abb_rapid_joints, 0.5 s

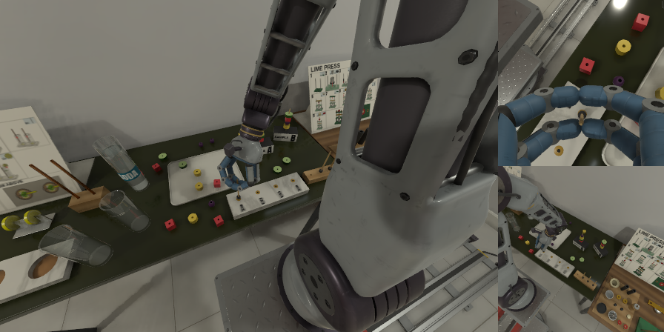R joints 1 12 138 31 55 -60, 579 100 118, -30 43 -85, 82 57 0, 0, tips 18 -8 129, 18 6 129, -18 8 130, -18 -8 130. Torso joints 350. Base. Head -21 48. Camera 305 162 519, 62 -24 -75, -36 -93 0
MoveAbsJ [1.2,12.0,137.6,31.2,54.6,-59.8], vmax, fine, tool0;
g_MoveTo 0.0;
Set_thumb [18.4,-8.3,129.4];
Set_index [18.4,5.7,129.3];
Set_middle [-18.4,7.9,130.5];
Set_ring [-18.4,-7.6,130.5];
Set_torso [350.0];
Set_base [0.0,0.0,0.0];
Set_head [-21.2,48.4];

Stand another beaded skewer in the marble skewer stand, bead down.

g_MoveTo 15.5;
Set_thumb [18.4,-15.9,130.4];
Set_index [18.4,15.8,130.4];
Set_middle [-18.4,16.9,130.5];
Set_ring [-18.4,-16.6,130.5];
